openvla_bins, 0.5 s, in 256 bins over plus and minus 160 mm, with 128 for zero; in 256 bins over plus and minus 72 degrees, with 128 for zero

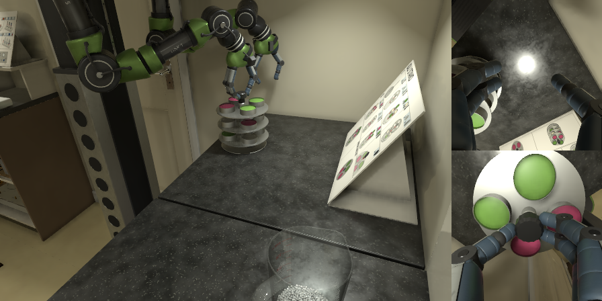R 52 -188 978, 8 87 48, -85 31 -42, 26, tips 0 -20 145, 12 23 146, -12 23 146. L 153 -273 1120, 8 88 48, 94 -22 25, 60, tips 0 39 145, 12 -38 146, -12 -38 147. Base. Camera 1353, -7 -88 -48

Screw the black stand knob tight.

128 128 128 128 128 128 80 128 117 129 128 134 129 128 134 129 128 128 128 128 128 128 123 128 128 128 128 128 128 128 128 128 128 128 128
